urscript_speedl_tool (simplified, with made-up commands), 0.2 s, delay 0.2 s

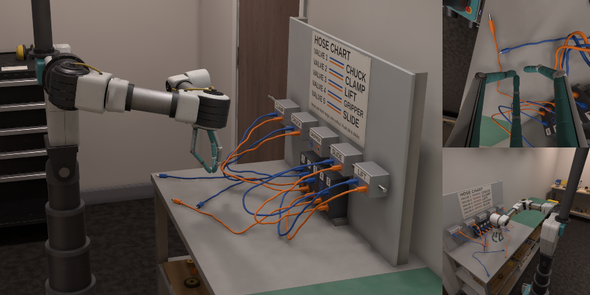R -26 896 2233, 16 97 -17, 95 -10 29, 14, tips 0 -7 200, 23 14 200, -5 4 200. Base. Camera 1025, 0 34 94, 100 -1 0

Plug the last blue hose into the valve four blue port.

speedl(in_tool([0.020, -0.048, 0.051, 0.11, -0.14, 1.22]), a=5)
rq_move(236)
set_thumb([0.000, 0.000, 0.000])
set_index([0.000, 0.000, 0.000])
set_middle([0.000, 0.000, 0.000])
set_base([0.000, 0.000, 0.00])
